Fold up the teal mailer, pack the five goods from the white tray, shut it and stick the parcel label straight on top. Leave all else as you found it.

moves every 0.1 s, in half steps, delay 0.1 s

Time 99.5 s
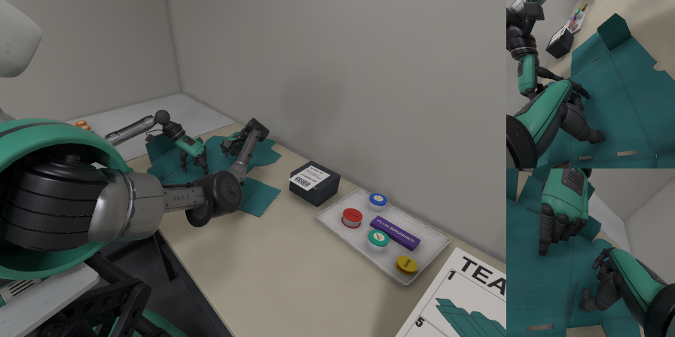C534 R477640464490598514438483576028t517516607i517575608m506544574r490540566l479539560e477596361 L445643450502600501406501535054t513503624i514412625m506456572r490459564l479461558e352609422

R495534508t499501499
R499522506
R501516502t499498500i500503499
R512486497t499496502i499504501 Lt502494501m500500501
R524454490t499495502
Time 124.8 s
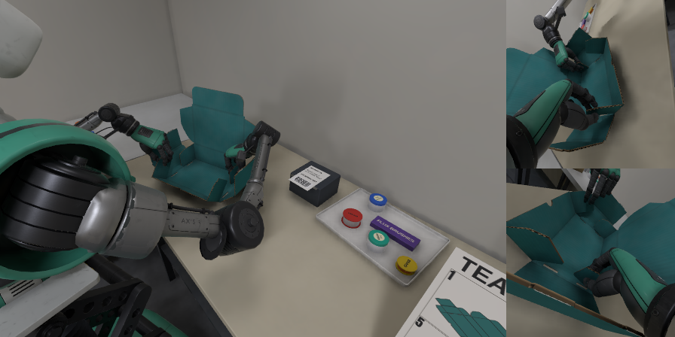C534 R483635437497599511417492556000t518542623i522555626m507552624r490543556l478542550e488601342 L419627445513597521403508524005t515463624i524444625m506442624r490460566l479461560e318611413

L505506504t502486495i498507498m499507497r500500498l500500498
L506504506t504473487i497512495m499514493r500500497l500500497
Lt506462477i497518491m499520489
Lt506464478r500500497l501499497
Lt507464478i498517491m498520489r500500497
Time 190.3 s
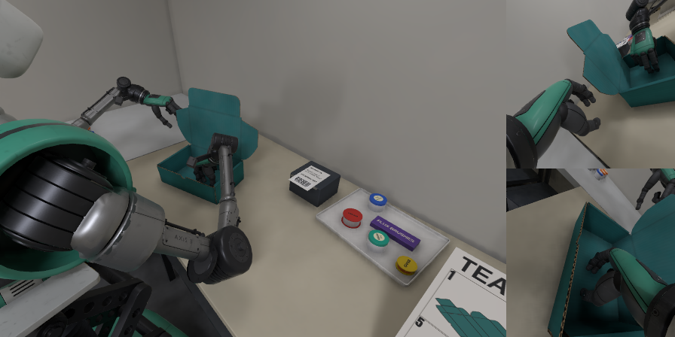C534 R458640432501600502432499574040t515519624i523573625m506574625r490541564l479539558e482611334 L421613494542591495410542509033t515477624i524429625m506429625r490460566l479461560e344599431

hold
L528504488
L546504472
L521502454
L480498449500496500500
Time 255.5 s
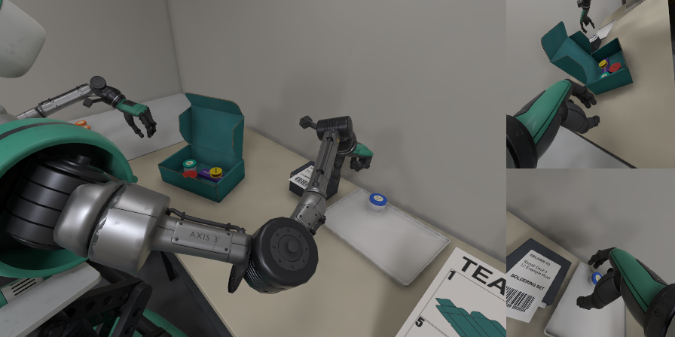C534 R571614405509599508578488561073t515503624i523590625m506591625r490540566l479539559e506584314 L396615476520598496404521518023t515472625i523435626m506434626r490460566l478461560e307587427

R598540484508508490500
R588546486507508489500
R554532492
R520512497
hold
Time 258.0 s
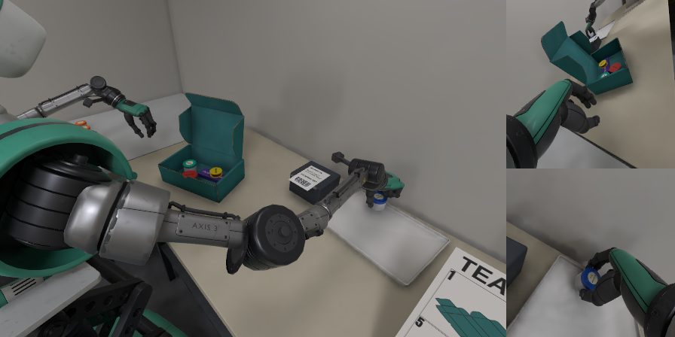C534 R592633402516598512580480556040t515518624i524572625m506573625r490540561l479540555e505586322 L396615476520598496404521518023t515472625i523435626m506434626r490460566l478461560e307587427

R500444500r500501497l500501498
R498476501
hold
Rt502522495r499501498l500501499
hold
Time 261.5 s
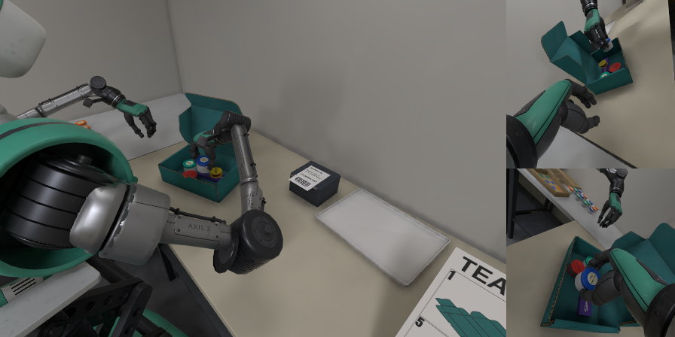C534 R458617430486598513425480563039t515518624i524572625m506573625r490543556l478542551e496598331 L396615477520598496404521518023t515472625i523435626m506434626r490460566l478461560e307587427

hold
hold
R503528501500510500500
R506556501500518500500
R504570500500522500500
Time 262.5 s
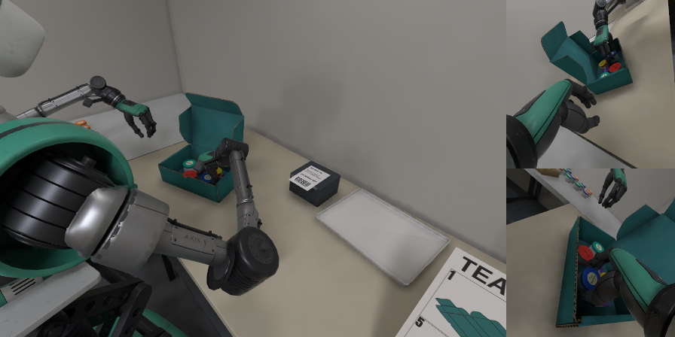C534 R460636430488598516436480574039t516518624i524572625m506573625r490543556l478542551e493603324 L396615476520598496404521518023t515472625i523435626m506434626r490460566l478461560e307586427

R500508500
Rt501517497i499493499m500492498
Rt500506499i500497499m500497499
Rt500499500i500500499m500501500
Rt500498500i500501500m500501500
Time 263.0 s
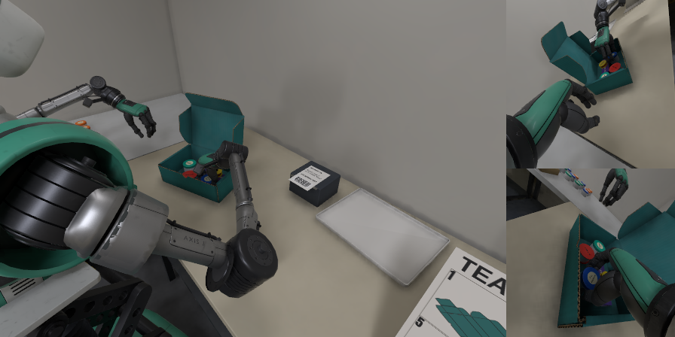C534 R460636430488598516436480574041t517518624i524573625m506575625r490543556l478542551e493603323 L396615476520598496404521518023t515472625i523435626m506434626r490460566l478461560e307586427

Rt500498500i499501500m500501500
Rt500498500i499502500m500502500
R499498498t500495500i500506500m500506500r500499501l500499501
R499494498t499490500i500512500m500511500r500499502l500499504
R500484500t499489500i500513500m500512500r500498506l500499503
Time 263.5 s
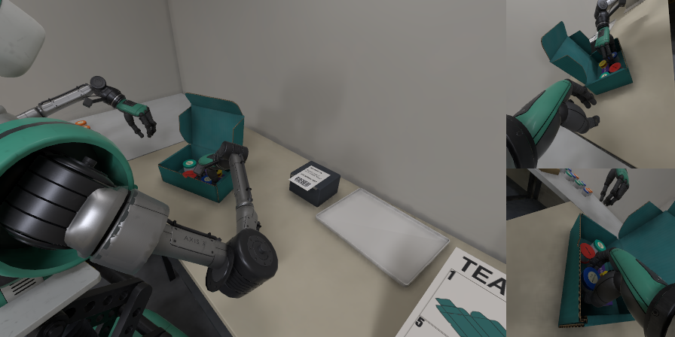C534 R460636430488598516436480574055t517511624i524581625m506582626r490542557l478541553e493604323 L396615476520598496404521518023t515472625i523435626m506434626r490460566l478461560e307586427

R500458500r500499504l501499506
R501432502500502500500t499502500i500498500m500498500r500498506l501499504
R497410511498514497500t499505500r500499505l501499504
R493398519497530495500r500499503
R491392524497538495500r500500502
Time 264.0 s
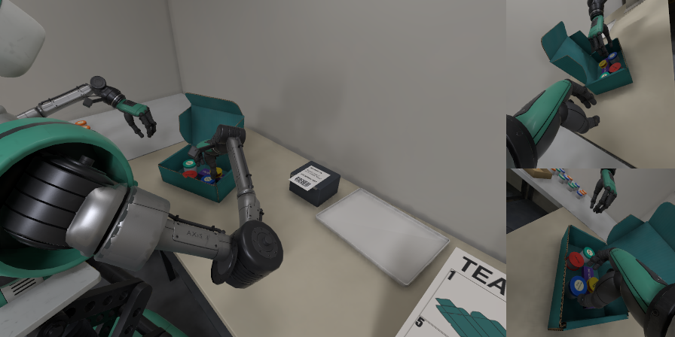C534 R459618432491598516444482581060t515509624i524584625m506585626r490540565l479539559e496599327 L396615476520598496404521518023t515472625i523435626m506434626r490460566l478461560e307586427

R492392526499538494500
R491390527500536496500
R491390527500536496500
R494390528499538498500
R496392528499538498500
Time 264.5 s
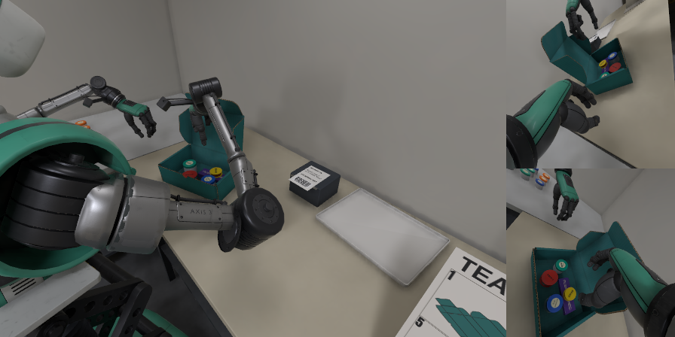C534 R457590438500599516473484595060t515510624i524584625m506584626r490540566l479539559e497589342 L396615476520598496404521518023t515472625i523435626m506434626r490460566l478461560e307586427

R501398532497538499500
R505406539498538501500
R513420548497540502500
R519436557495540503500
R528456568495538503500
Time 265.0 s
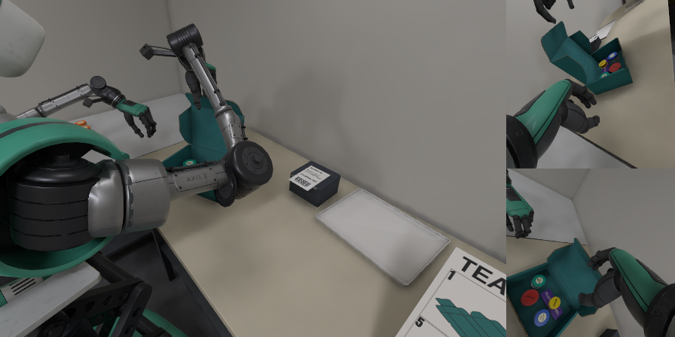C534 R460567449502599512508488599060t515510624i524584625m506584626r490540566l479539559e491574360 L396615476520598496404521518023t515472625i523435626m506434626r490460566l478461560e307586427

R533474576495536503500
R539496582493538504500
R540512583490538504500
R540530579490538504500
R532540567492534503500
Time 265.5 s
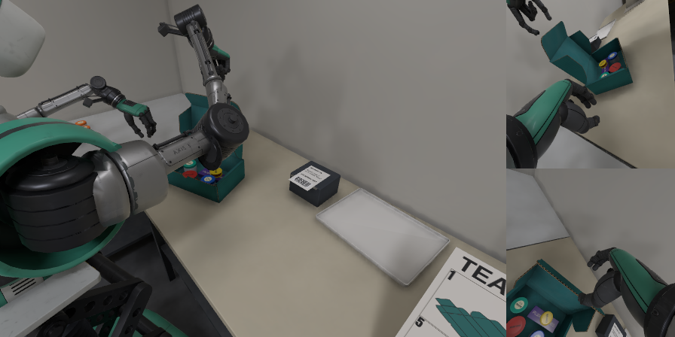C534 R469566470500600503541497591060t515510624i524584625m506584626r490540566l479539559e478561374 L396615476520598496404521518023t515472625i523435626m506434626r490460566l478461560e307586427

R520532540496522500500
hold
hold
hold
hold
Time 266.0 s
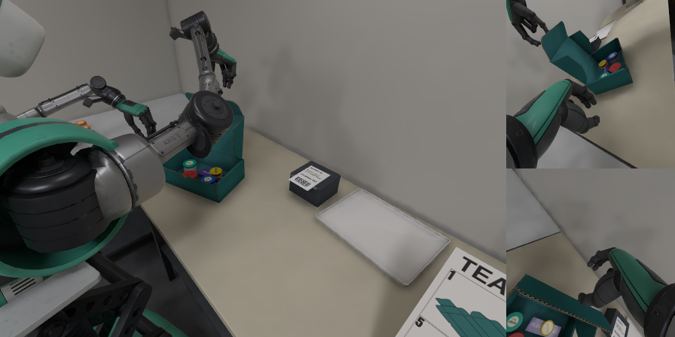C534 R471570475500600500550500587060t515510624i524584625m506584626r490540566l479539559e474559377 L396615476520598496404521518023t515472625i523435626m506434626r490460566l478461560e307586427

hold
R494520490 L531516516502508503500t500504500i500496500m500496500
R486536478498500501500 L565530533504516507500t500510500i500490500m500490500
R485536469495500503500e523530484 L584536537504520510500
R483522466492500505500e518516487 L584536537504520510500
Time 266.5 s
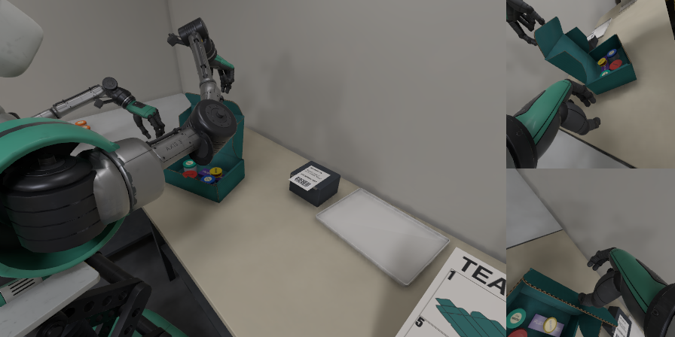C534 R469576471500600500550501587059t515510624i524584625m506584626r490540566l479539559e477564375 L406621482516599495405517527039t515480625i523426626m506426626r490460566l478461560e322589433

R477516460486500508500e517504489 L583536536505520508500
R474514458485500509500e517496489 L584534533505518508500
R474516457483500511500e517494489 L586536524506518510500
R474518455485500509500e520490487 L582534518506518510500
R469530442488500507500t501498500e534502474 L552522508504512507500
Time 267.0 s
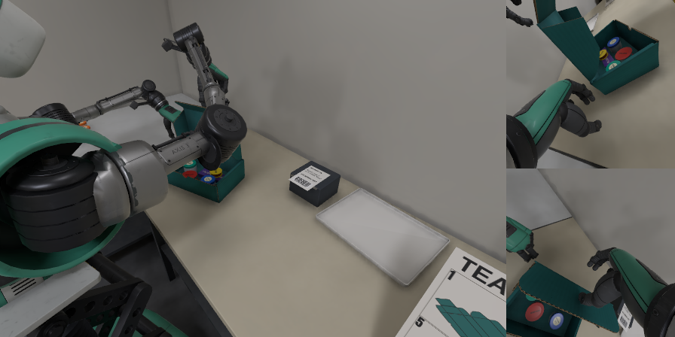C534 R462580460492599487549515586058t515511624i524584625m506584626r490540566l479539559e482564371 L428631489507600496410508544043t515482625i523425626m506424626r490460566l478461560e355583438

R460540428492500505500e537520465 L520506502
R456552426e532540464
R459556434t499498500e524544466 L498498501
R467562443500498500500
R473560453503500498500 L508500497
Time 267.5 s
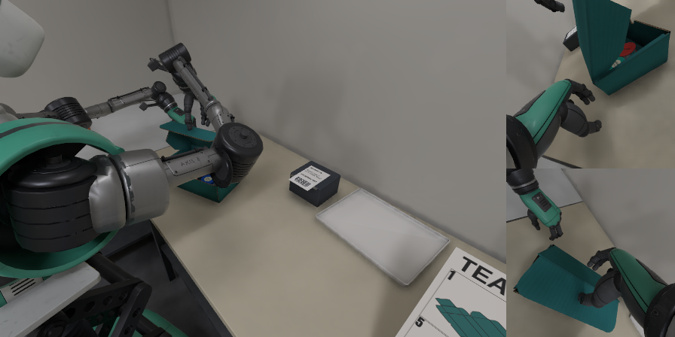C534 R452593442490598484549519585060t515509624i524584625m506584626r490540566l479539559e490573362 L430632489506600497411507546043t515482625i523425626m506424626r490459566l478461560e360581438

R482544467508500495500 L540500480
R487528480514500492500t499500500 L574500459
R491520485517500489500 L591498446
R493518485517500489500t499501500 L591498441
R493520485517500489500t499502500 L582498439
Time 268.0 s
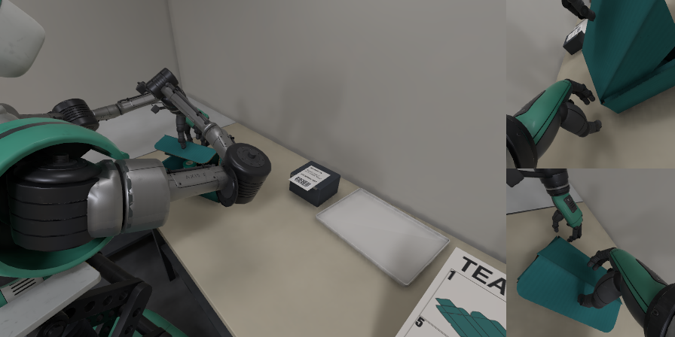C534 R449601437497600496550505587062t515507624i524584625m506584626r490540566l479539559e493579356 L447632479506600496411507546043t515482625i523425626m506424626r490459566l478461560e369582435

R493522488519500488500t499503500 L569500441
R495516492515500491500 L547500450
R497510495509500495500t500504500 L525500464
L506500475
Rt500505500 L497500483
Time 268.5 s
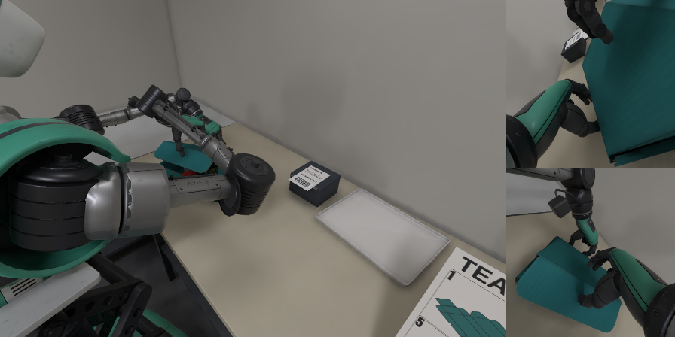C534 R448605435503600507550493586062t515507624i524584625m506584626r490540566l479539559e494582353 L458632468506600497411507545042t515482625i523425626m506424626r490459566l478461560e371586432

Rt500506501
R503500501t500507501 Li502499500
Rt500508500
Rt500508500 Li502499500
Rt500509500 Li502499499
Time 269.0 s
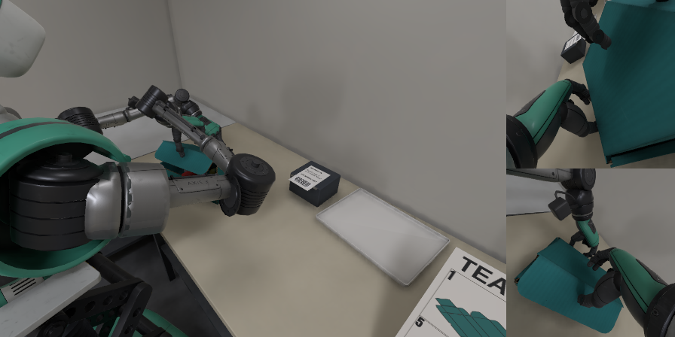C534 R448605435503600506550493586062t515507625i524584625m506584626r490540566l479539559e494582352 L458632467506600497411507545043t515482625i523425626m506424626r490459566l478461560e369587432

Rt500509500
L498500497
R505502504500502500500t500509500 L497500492500504500500i503498500
R506504506500504500500t500510500 L500500488500508500500
R505504509
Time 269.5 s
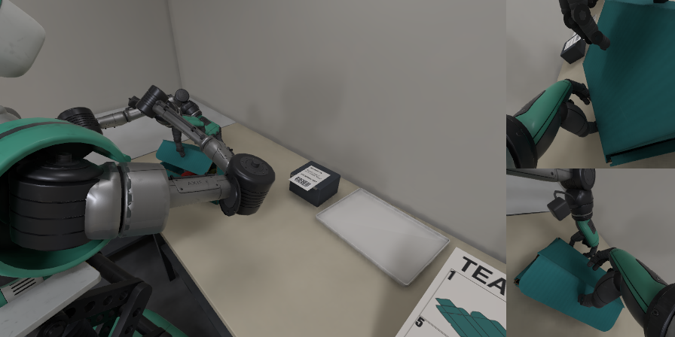C534 R448605435503600506551494586062t515507625i524584625m506584626r490540566l479539559e494582353 L458632467506600496412507546043t515482625i524424625m506424626r490459566l478461560e370587432

R506504510503502498500
R507504512505500497500t501511499
R509504511505500497500t502512499 Li502499501
R509504511505500497500t502513499
R509506511505502497500t502514499
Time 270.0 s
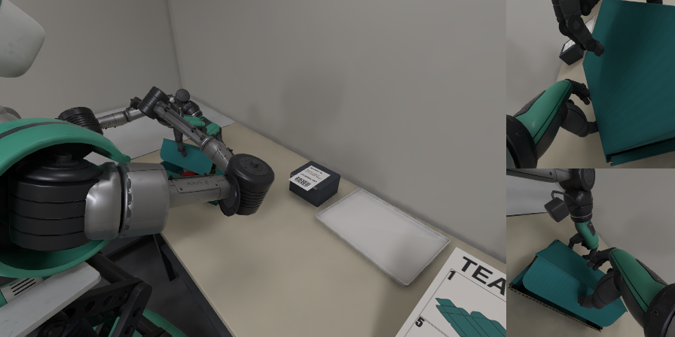C534 R449606437504600508551491586062t514507624i524584625m506584626r490540566l479539559e494582353 L458632466506600496412507547043t515482625i524424626m506424626r490459566l478461560e370587432

R506504510t502514500
R504502507503500498500t502514500 L498500497i502500500
R503502505
Rt502513500
hold
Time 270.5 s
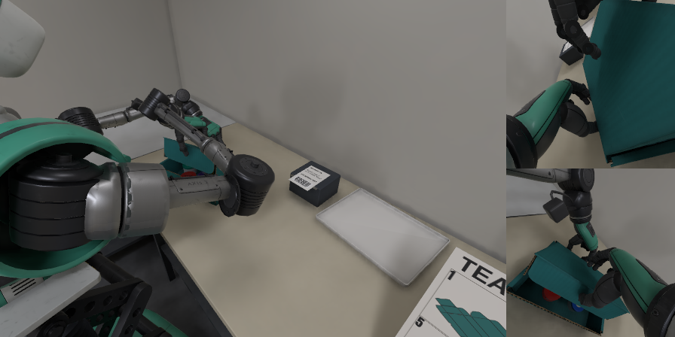C534 R450606438505599510551489585059t514510624i524584625m506584626r490540566l479539559e494582353 L458632466506600496412507547043t515482625i524424626m506424626r490459566l478461560e370587432

Rt502512500
R501508502502502499500
R498518497503504498500t503511500 Li503500500
R496526493505504497500
R496530493505504497500
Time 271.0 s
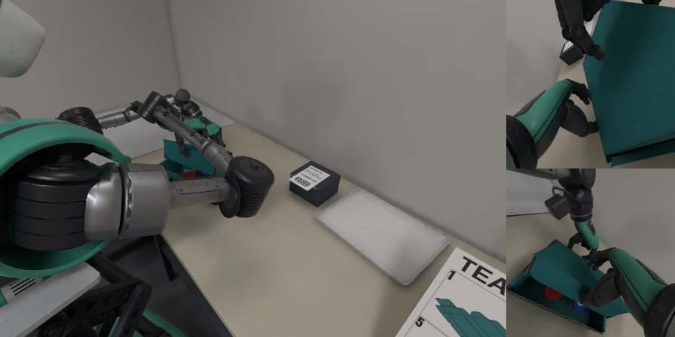C534 R449609437506599511552487584058t514511624i524584625m506584626r490540566l479539559e494584352 L458632466506600496412507547043t515482625i524424626m506424626r490459566l478461560e370587432

R496530493505502497500e502508492
R496532493505500497500t504510499
R496530493505500497500 Li502500500
R495526492t503509499
R493518488500502500500t503508500
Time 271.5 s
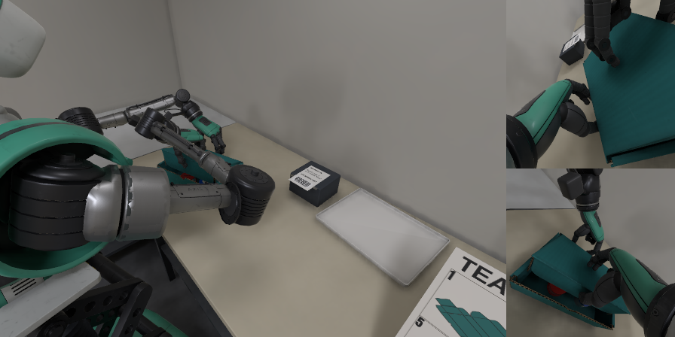C534 R447616434508599514552484584057t515512624i524584625m506585626r490540566l479539559e494586349 L458632466506600496412507547043t515482625i524424626m506424626r490459566l478461560e370587432

R488514481497502502500
R485512476493500504500t502507500m500497500 L498492501i501500500
R486514478493500504500m500494500 L506472513
R489516483493500504500m500493499 L497452521500498496500t500494500i499506500m500506500e494476513
R492520486491500505500t499498500m500492499 L460442520495488491500i498506500e443500521
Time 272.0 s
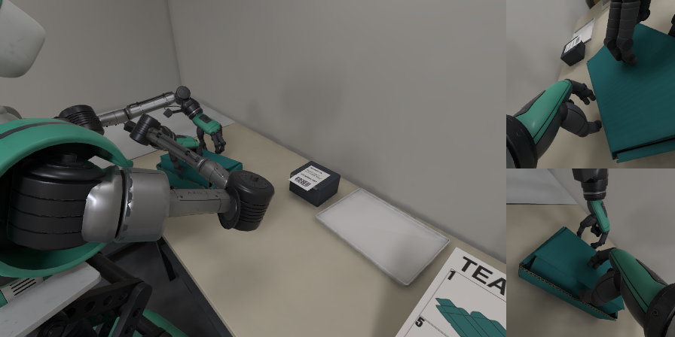C534 R444619429506599511553488584052t518518624i524584625m507586625r490540566l479539559e494589348 L459626468507600496412508547041t515481625i525425626m506425626r490459566l478461560e370584433

R495520492490500506500t498493500 L424448514493480488500t500495500i498506500m500506500e396526522
R496516498488500507500t497492500 L403458506493478488500t500497499m500502499
R497512499490500506500 L396470496492476491500t501485496i499508498m500507497r500500498l501500498
R500510500491500505500m499498500 L396478492493476493500t500498500i500502500m500502500r499500500l501500500
R500492500m499500500 L397484489496474493500t501490498i500506499m500505499r500500499l500500499
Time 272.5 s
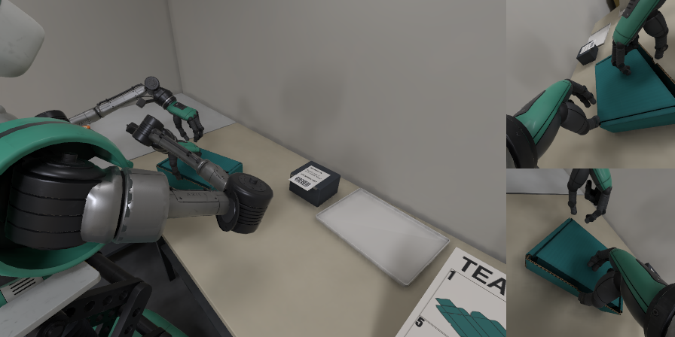C534 R443623428500600503553498585057t515510624i524584625m506581625r490540566l479539559e493590348 L436616469517598494406518528018t516468623i523435625m506434624r490460565l479461559e340591435

R500460500m500502500 L395486490499474494500t499506502i501497501m500498502r500500501l500500501
R500444500m500503501e503476517 L395488490500472496500m500498501
R500462500 L394488488500472500500
L415490489501478502500i500499500
L456494494501488502500
